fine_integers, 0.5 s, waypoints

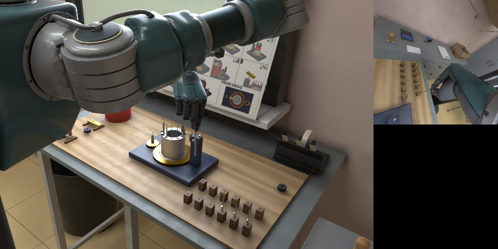R 408 -149 225, -8 -7 -99, -75 -65 11, 0, tips 15 38 125, 17 49 125, 7 44 64, -10 42 57, -22 41 52. Base. Camera -275 -455 636, 79 38 -48, 45 -89 4
40788,-14895,22467,27670,-12598,-669,0,1461,3848,12475,1692,4943,12490,671,4352,6441,-998,4184,5700,-2175,4072,5205,0,0,0

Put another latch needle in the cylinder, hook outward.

48595,-3973,27453,21216,-22017,-1359,0,1739,5350,11973,1816,4160,12198,671,4433,6314,-1000,4263,5563,-2162,4136,5066,-35,48,3
